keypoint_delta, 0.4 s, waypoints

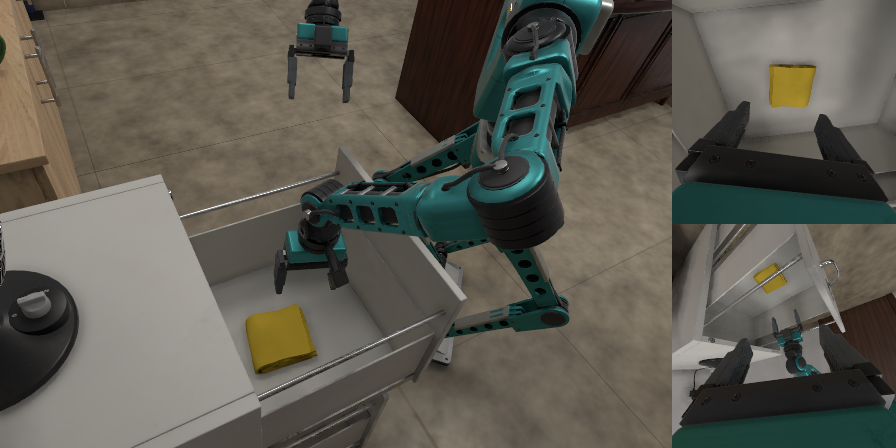R 25 517 794, 3 74 -67, 100 0 4, 94. L 26 726 500, -8 100 -2, -97 -8 -22, 91. Camera 1326, 8 74 66, 99 -11 0

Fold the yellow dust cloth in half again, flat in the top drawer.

R500500500 L500426500502503501512497503
